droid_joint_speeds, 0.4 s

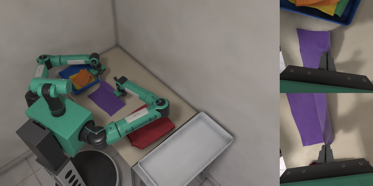R joints 96 33 -104 113 -91 69 3, 521 -69 126, 5 16 -99, 97 -25 1, 2. L joints 79 43 -82 100 -90 86 -48, 584 174 125, -5 -16 -98, 97 -26 -1, 2. Torso joints 638. Base. Camera -304 -755 1543, 52 33 -79, 53 -85 0

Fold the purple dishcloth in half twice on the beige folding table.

[-0.07, -0.04, -0.06, 0.15, -0.19, -0.04, 0.14, 0.99, -0.09, 0.13, -0.03, 0.22, -0.10, -0.09, 0.00, 0.95, 0.000, 0.000, 0.000, 0.000]
